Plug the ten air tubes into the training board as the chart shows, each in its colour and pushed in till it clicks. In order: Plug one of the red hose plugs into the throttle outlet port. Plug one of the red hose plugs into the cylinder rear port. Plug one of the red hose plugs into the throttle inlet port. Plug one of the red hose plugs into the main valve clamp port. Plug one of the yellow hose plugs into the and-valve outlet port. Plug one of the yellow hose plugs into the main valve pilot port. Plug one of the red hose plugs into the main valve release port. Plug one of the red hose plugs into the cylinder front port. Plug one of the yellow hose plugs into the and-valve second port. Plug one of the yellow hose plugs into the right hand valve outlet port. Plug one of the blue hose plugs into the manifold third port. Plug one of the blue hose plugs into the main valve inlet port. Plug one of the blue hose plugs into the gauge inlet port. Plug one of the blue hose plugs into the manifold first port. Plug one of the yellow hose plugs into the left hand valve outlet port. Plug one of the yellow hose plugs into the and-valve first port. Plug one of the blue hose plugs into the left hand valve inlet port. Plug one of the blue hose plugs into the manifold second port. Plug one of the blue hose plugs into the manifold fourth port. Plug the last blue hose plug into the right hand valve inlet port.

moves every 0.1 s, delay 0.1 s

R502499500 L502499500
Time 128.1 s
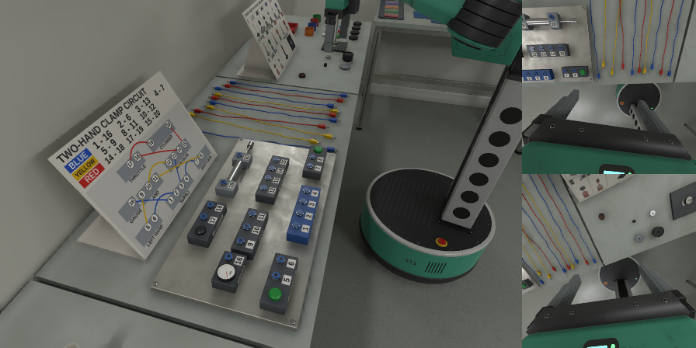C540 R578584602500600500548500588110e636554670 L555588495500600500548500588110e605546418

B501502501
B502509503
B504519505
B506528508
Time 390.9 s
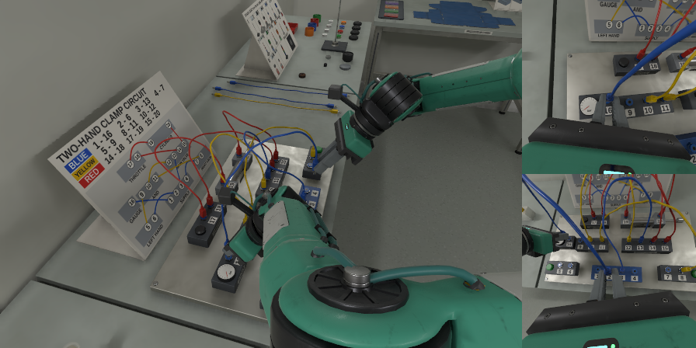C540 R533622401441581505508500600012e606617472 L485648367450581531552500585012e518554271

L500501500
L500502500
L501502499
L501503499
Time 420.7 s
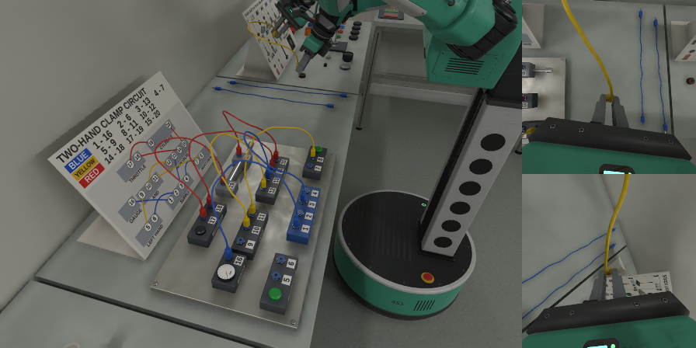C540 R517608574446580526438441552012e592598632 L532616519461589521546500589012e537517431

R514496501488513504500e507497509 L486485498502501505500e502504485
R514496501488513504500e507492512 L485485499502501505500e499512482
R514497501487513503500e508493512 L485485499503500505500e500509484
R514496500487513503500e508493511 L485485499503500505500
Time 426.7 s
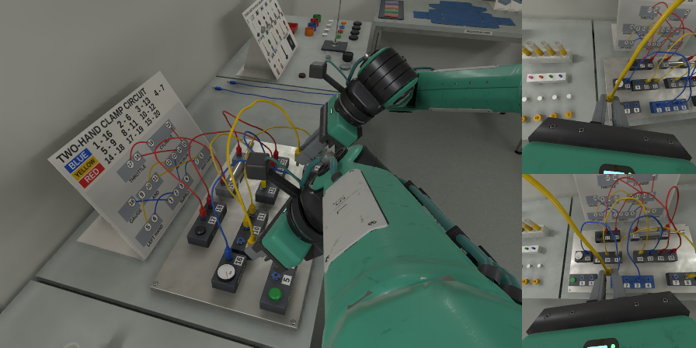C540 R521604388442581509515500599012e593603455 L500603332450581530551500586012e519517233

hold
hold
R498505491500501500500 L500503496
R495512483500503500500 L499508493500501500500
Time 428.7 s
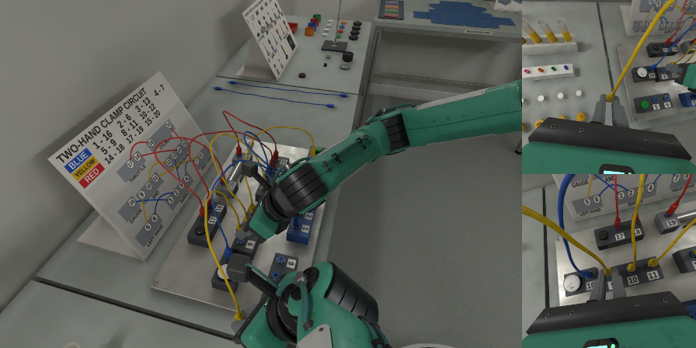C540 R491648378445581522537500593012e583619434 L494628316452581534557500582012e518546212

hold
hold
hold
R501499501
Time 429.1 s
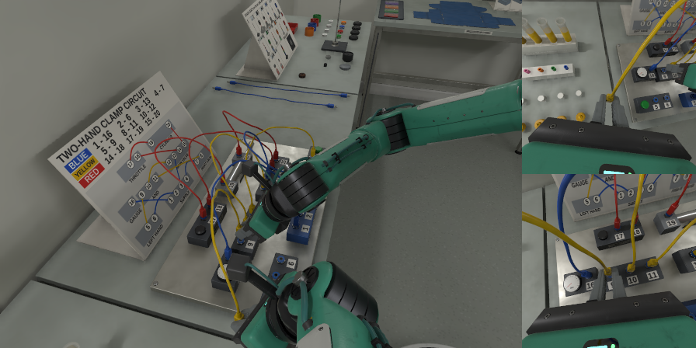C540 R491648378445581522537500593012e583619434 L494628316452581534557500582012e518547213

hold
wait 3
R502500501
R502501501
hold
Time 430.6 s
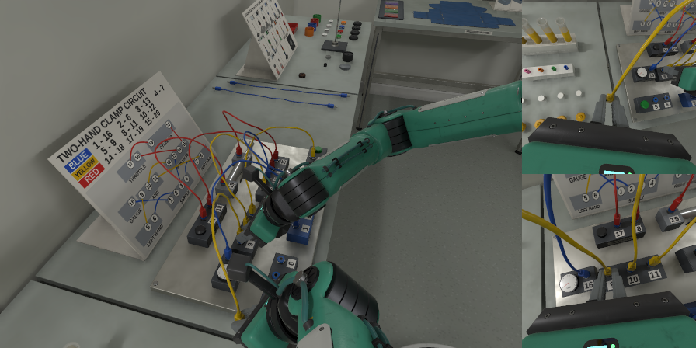C540 R491652378445580522537500593012e584621434 L495628316452581534557500582012e518546213

R501507502
R502508502
R502510501
R501512501
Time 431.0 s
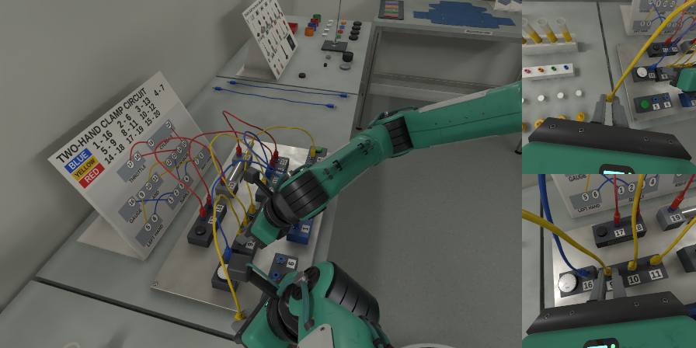C540 R491653378444580522536500593012e585622433 L495628316451581534557500582012e518547213

hold
R502509502
hold
hold
hold
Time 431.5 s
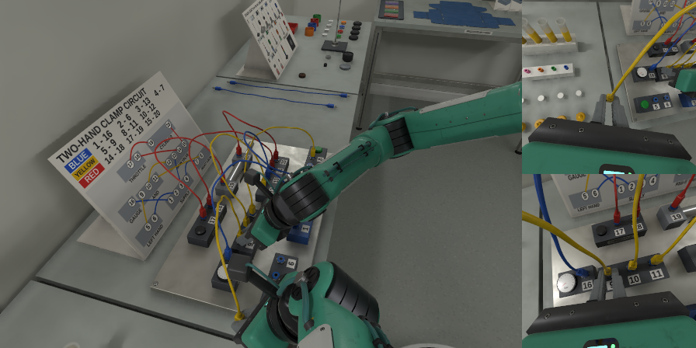C540 R491653378444580522537500593012e585622433 L495628316451581534557500582012e518547213

R501506502
R501504502
R501501502
R501499502
hold
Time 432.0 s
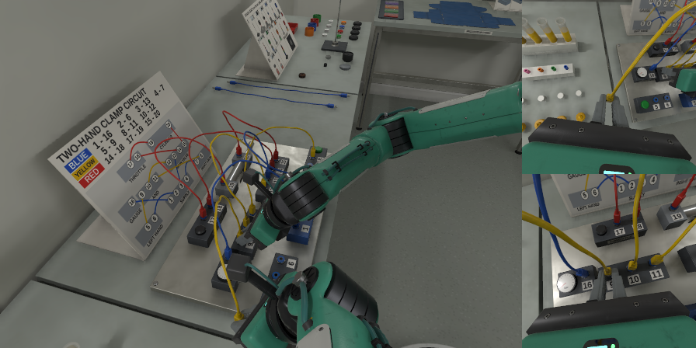C540 R491653378445581521536500593012e585622433 L494628316452581534557500582012e518547213

R501498502
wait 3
R501497502
hold
hold
R501498502500501500514
R501499502500501500510
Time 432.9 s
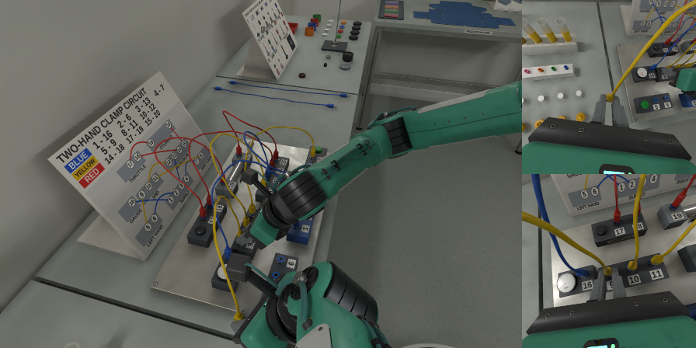C540 R491653378445581521536500593012e585622433 L494628316452581534557500582012e518546213

hold
R502499501
R508494498e500496503
R515487495 L502499502
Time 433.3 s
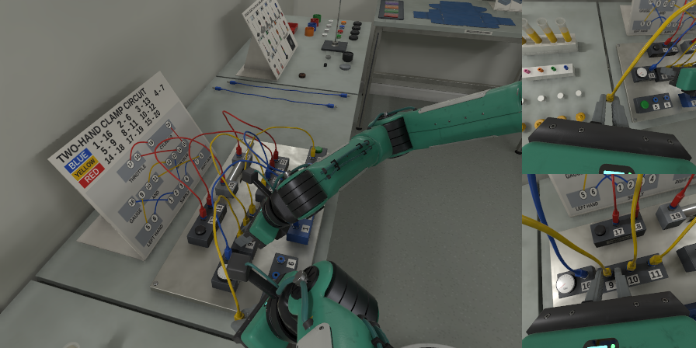C540 R492653378446581522537500593022e585621434 L494628316452581534557500582012e518546213

R524478492500498501500 L505499509
R531473491500496500500 L508499518
R534469495500494500500 L512500529500499500500
R533467501500493500500 L516501537500498500500e481501545
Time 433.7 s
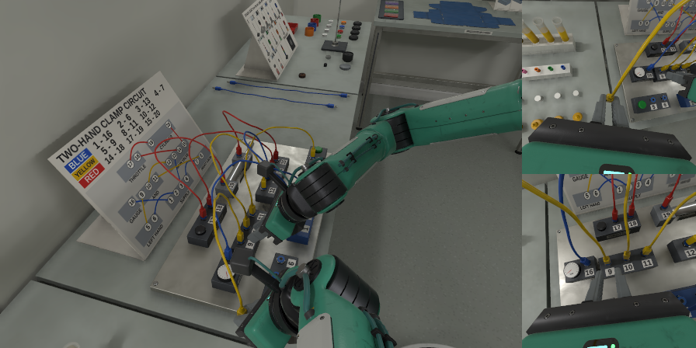C540 R502644375445581520534500594022e587620438 L496628321452581534557500582012e514547220

R532467508500493500500 L518504541500497500500e480502551
R531468513500493500500 L518505540e483505551
R529469518500493500500 L517508539500498500500e486509550
R528470522500493499500 L517510538500497501500e489512552
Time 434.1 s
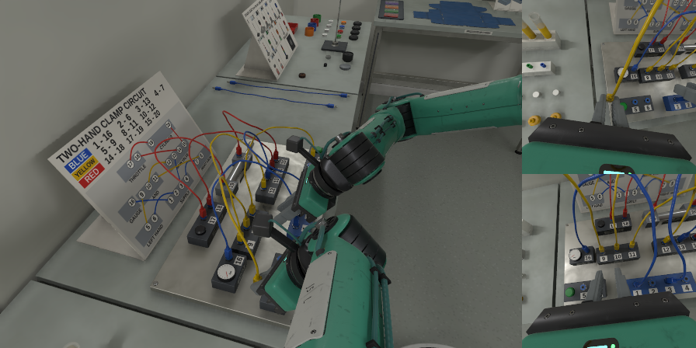C540 R515631379442581514524500597022e594614448 L503630337451581531554500584012e507548241

R526471526500493499500e524480531 L516514537500496501500e491516550
R524472530500494500500 L515517534501496500500e494518547
R522472532500494500500 L511525527501496500500e496522539
R520474531500495500500 L508530519500496500500e499526532
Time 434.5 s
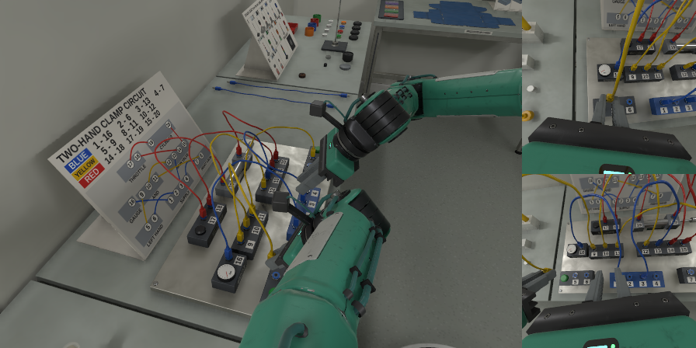C540 R525619390442581508515500599022e606605460 L509637352449581529549500587012e504556260

R514478525500496500500e525483521 L504529510500497500500e500524520
R509485518500497500500 L502523502e500518509
R503490509 L500510498
R502498502 L501505497
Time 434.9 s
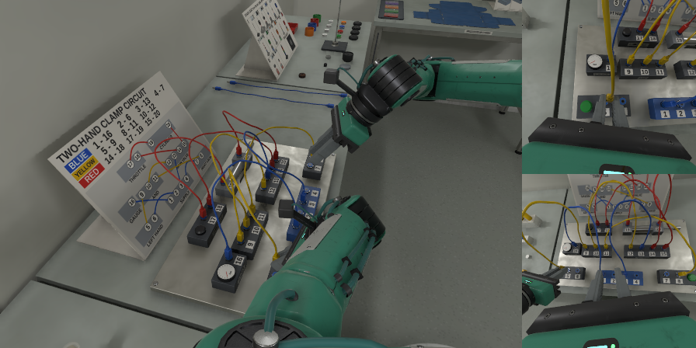C540 R530611400441581505509500600022e614600467 L510648356448581527546500589012e504563266

hold
hold
R501499499
hold
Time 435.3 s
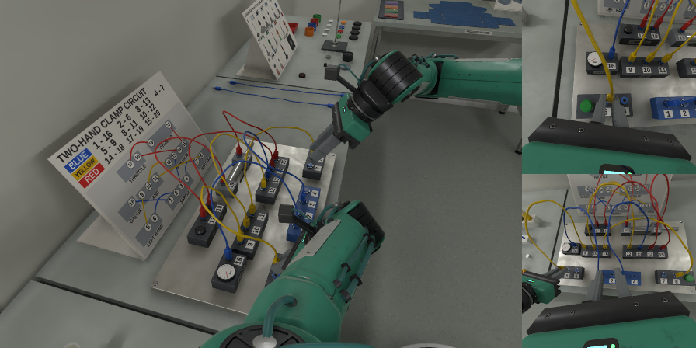C540 R530611400441581505509500600022e614600467 L510648356448581527546500589012e504563266

R501499498
R501499497 L500498498
hold
L500499499
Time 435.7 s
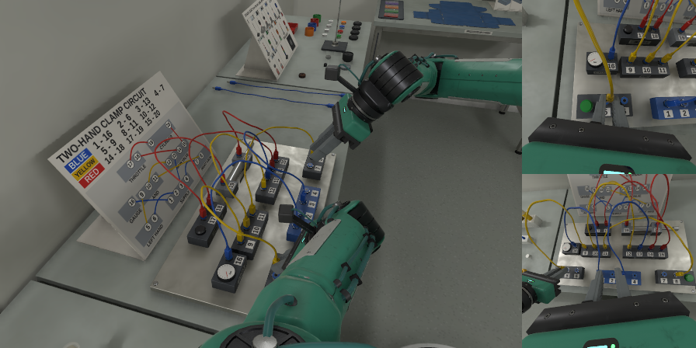C540 R530611400441581505509500600022e614600467 L510648356448581527546500589012e504563265

hold
hold
L501500498
L502501497
L502501496
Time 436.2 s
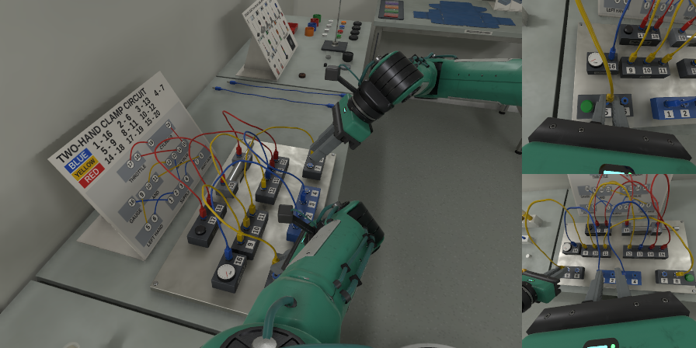C540 R530611400441581505509500600022e614600467 L510649356448581527546500589012e504563265

L501502496
L500503497
L501504499
L501505499
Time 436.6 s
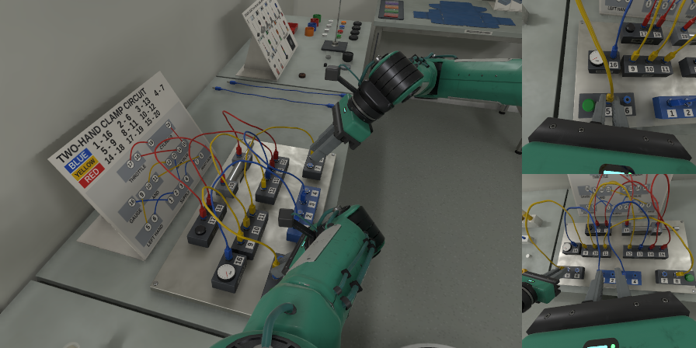C540 R530611400441581505509500600022e614600467 L510650355448581527546500589012e504564265

L501506499
L501505499
L501505499
L501506499
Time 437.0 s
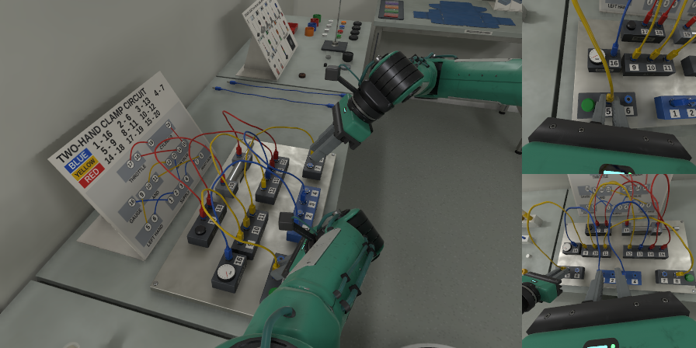C540 R530611400441581505509500600022e614600467 L510652355447581527546500589012e504566265

L501507499
L501508499
L501509499
L501510499
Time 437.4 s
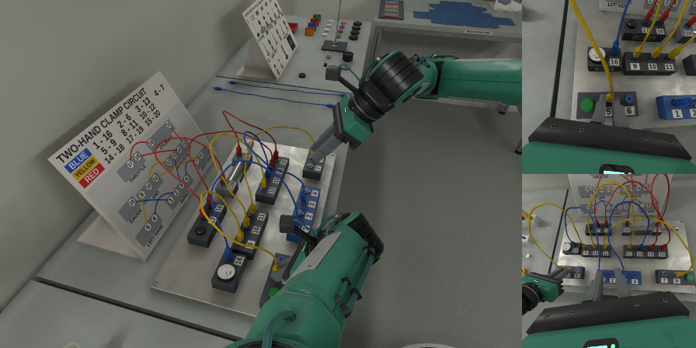C540 R530611400441581505509500600022e614600467 L510654355447580527546500589012e504568265

L501509499e500503502
L502510499e500503502
hold
hold
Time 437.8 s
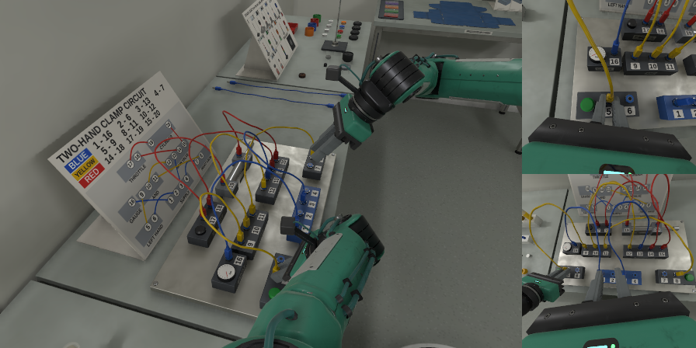C540 R530611400441581505509500600022e614600467 L510654355446580528546500589012e504567266

hold
hold
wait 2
L501507498
L501503498
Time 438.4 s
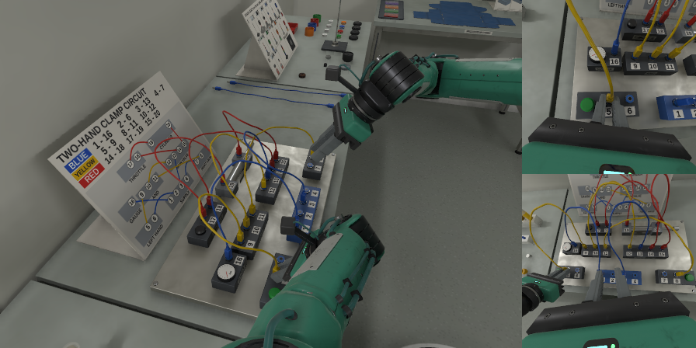C540 R530611400441581505509500600022e614600467 L510654355446580527546500589012e504567266

L501500498
L501498498
L501497498
hold
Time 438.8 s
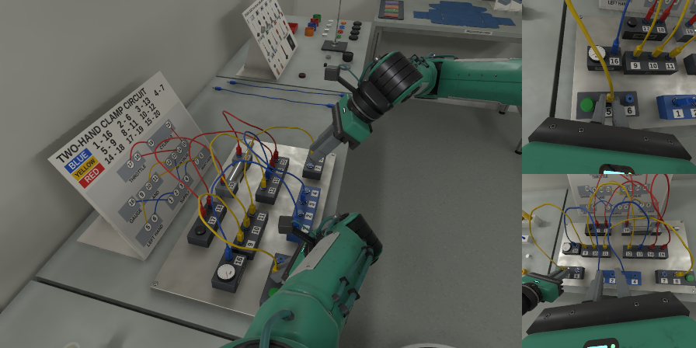C540 R530611400441581505509500600022e614600467 L510654355448581527546500589012e504567265

hold
L501498498500499500515
L501499498500499500508
hold
L502499498
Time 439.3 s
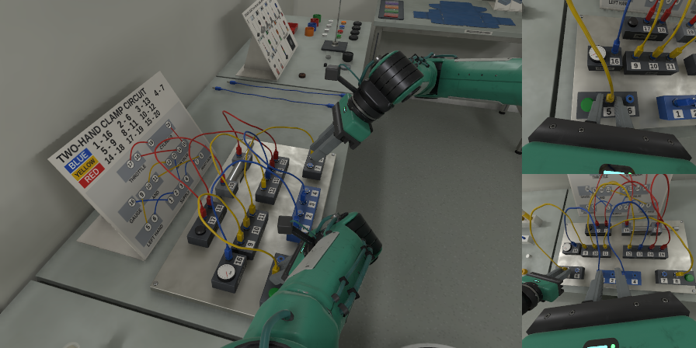C540 R530611400441581505509500600022e614600467 L510654355448581527545500589020e504567265

L508494496
L516488492e500492500
L522476486498500497500
R501499499 L525466482496499493500
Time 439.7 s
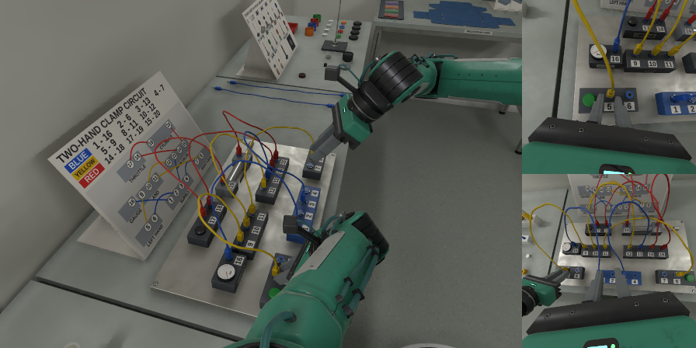C540 R530611400441581505509500600022e614599467 L515650352448581526545500589020e504563264

L524461478495498489500e501470483
L521459476494498486500e502467476
L517458475493497485500e504467473
L514459475493497485500e506470472
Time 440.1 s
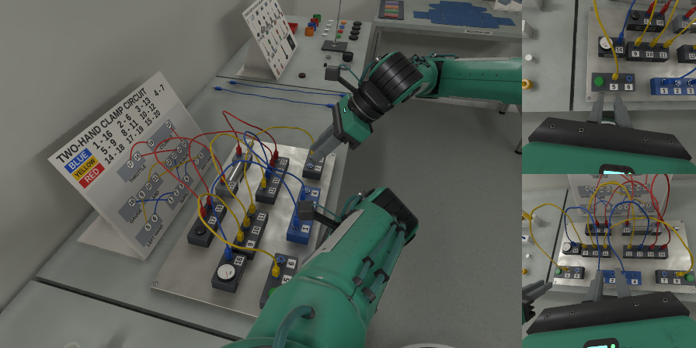C540 R530611400441581505509500600022e614599467 L524634344462590519543499590020e505550255

L512459475494498486500e507473471
L509457475494498487500e508475469
L506456473494498487500e510478468
L504456472494498487500e512482466
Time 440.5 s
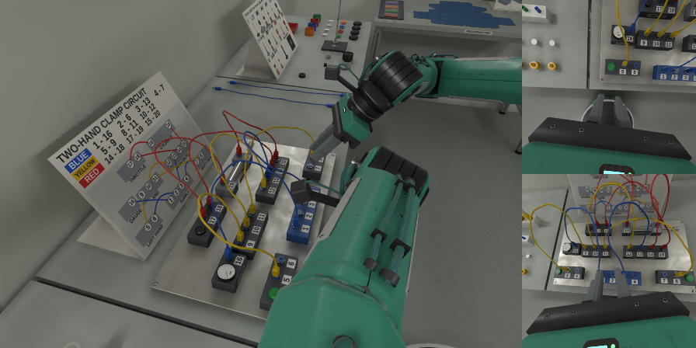C540 R530611400441581505509500600022e614600467 L528617333479597510540500592020e508540242

L501455471495498488500e513483467
L500457473495498489500
L499464478496498491500
L499474485497499493500
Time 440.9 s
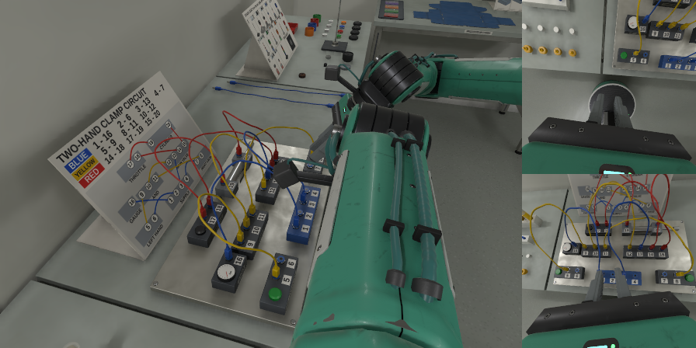C540 R530611400441581505509500600022e614599467 L528600322495600502537500593020e513534230

L499485492
hold
L500499499
hold
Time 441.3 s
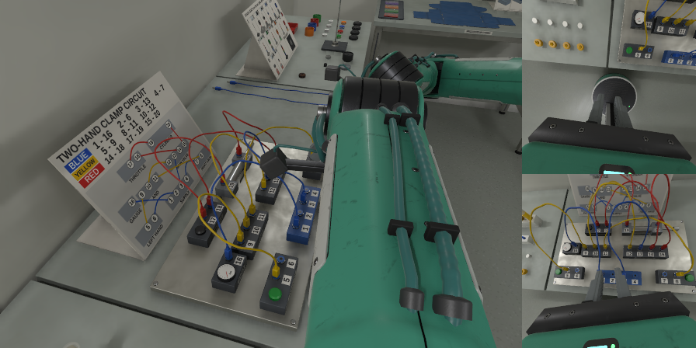C540 R530611400441581505509500600022e614599467 L528595319500600501537500593020e514533227

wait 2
B500499500
B501495500
B503489500
B504483500
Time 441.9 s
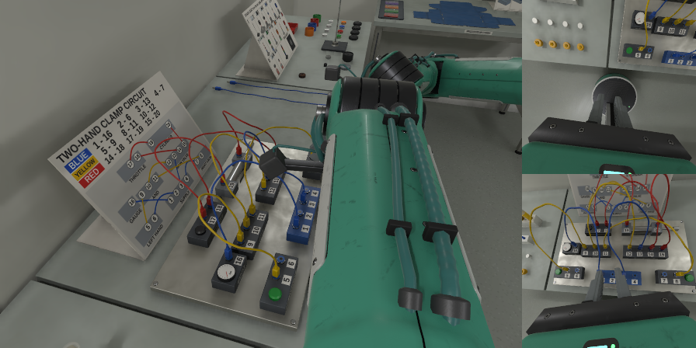C540 R530611400441581505509500600022e614599469 L528595320500600501537500593020e514533230

R501500502500500500500 B506477500
B507471500
B508466500
B509461499
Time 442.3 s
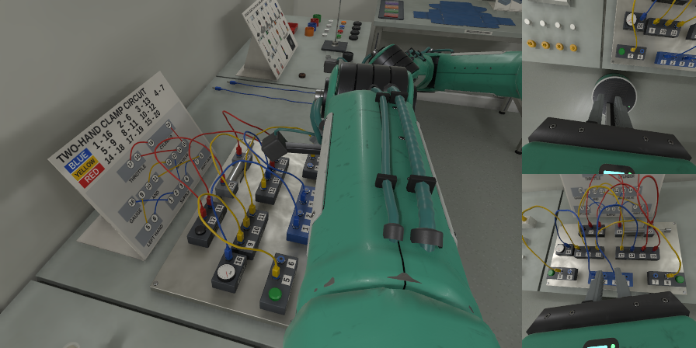C540 R531611411441581505509500600022e615599480 L529595331500600501537500593020e516533241

R502499501 B511455499
B512450500
B513446500
B514442500
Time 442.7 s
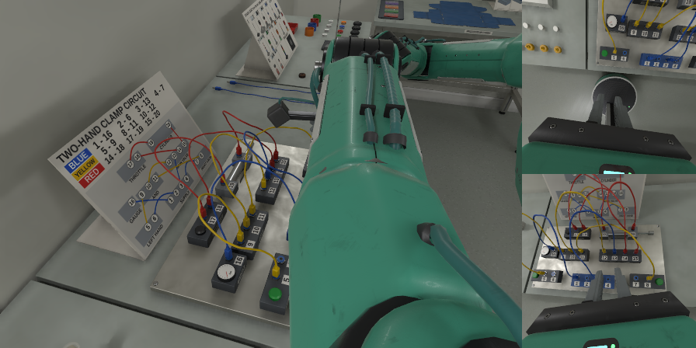C540 R533611431441581505509500600022e618599501 L531595351500600501537500593020e518533262

B515439499
B516435499
B516432499
B517430500
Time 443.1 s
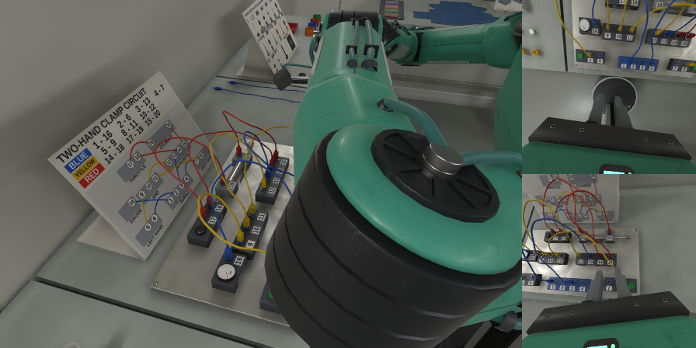C540 R536611458441581506509500600022e621599529 L533595377500600501537500593020e520533290

B517429500
B518427500
B518426499
B518425499
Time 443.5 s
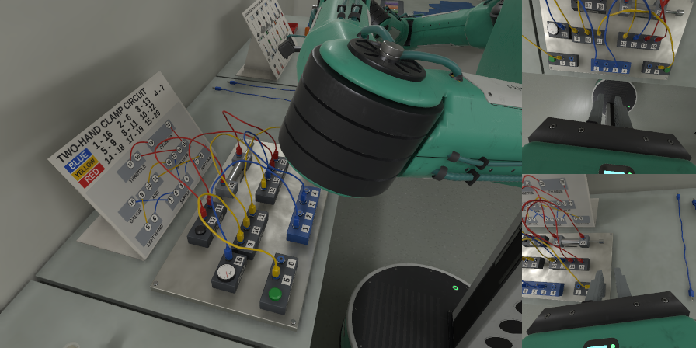C540 R539611489441581505509500600022e624599560 L537595408500600500537500593020e523533321

B518425499
B518425500
B518426500
B518428500
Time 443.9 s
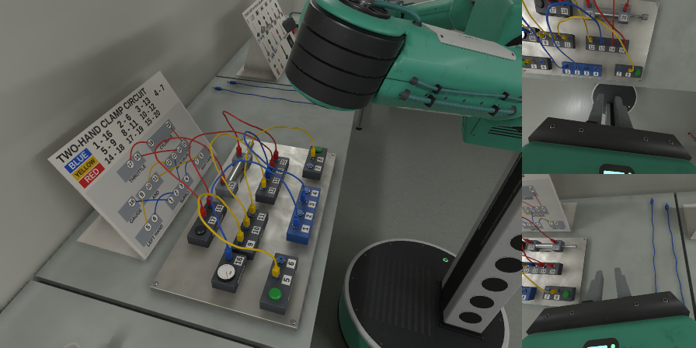C540 R543611521441581505509500600022e627599592 L540595441500600500537500593020e526533353

B517430499
B516432499
B515435500
B515439500
